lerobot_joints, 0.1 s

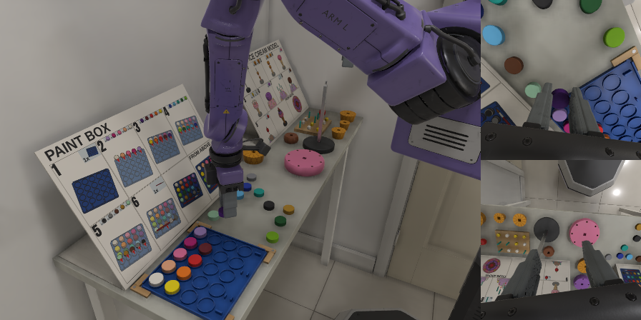R joints 137 43 63 122 -29 -96 67, 384 -127 1089, 0 0 -100, -50 87 0, 60. L joints 140 34 -2 122 107 30 -92, 391 333 841, 0 -1 -100, -86 52 0, 27. Torso joints 766. Base. Camera -70 778 1335, 60 -63 -50, -73 -69 0
{"right_j1.pos": 137.1, "right_j2.pos": 43.4, "right_j3.pos": 62.6, "right_j4.pos": 122.4, "right_j5.pos": -29.2, "right_j6.pos": -95.6, "right_j7.pos": 66.9, "right_grip.pos": 64, "left_j1.pos": 139.5, "left_j2.pos": 34.5, "left_j3.pos": -2.1, "left_j4.pos": 121.7, "left_j5.pos": 107.4, "left_j6.pos": 30.4, "left_j7.pos": -92.0, "left_grip.pos": 28, "t1.pos": 766.2, "forward.pos": 0.0, "left.pos": 0.0, "turn_left.pos": 0.0}

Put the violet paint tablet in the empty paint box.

{"right_j1.pos": 137.1, "right_j2.pos": 43.5, "right_j3.pos": 62.6, "right_j4.pos": 122.4, "right_j5.pos": -29.2, "right_j6.pos": -95.6, "right_j7.pos": 66.9, "right_grip.pos": 64, "left_j1.pos": 141.6, "left_j2.pos": 37.8, "left_j3.pos": -7.7, "left_j4.pos": 121.6, "left_j5.pos": 105.5, "left_j6.pos": 29.4, "left_j7.pos": -94.4, "left_grip.pos": 23, "t1.pos": 766.1, "forward.pos": 0.0, "left.pos": -0.1, "turn_left.pos": 0.0}
